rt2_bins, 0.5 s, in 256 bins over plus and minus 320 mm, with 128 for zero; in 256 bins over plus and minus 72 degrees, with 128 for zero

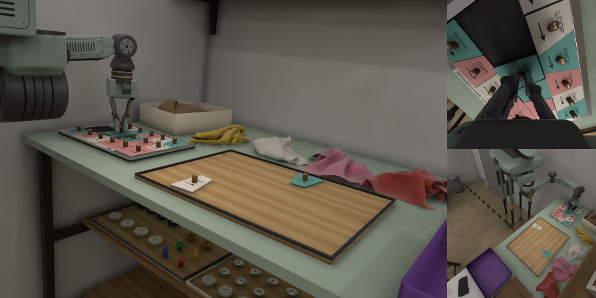R 553 370 44, -1 0 -100, 98 -20 -1, 11. Base. Camera 97 -746 319, 60 76 -26, 80 -59 9

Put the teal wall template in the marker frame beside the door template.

0 128 127 126 128 128 128 238 128 128 128
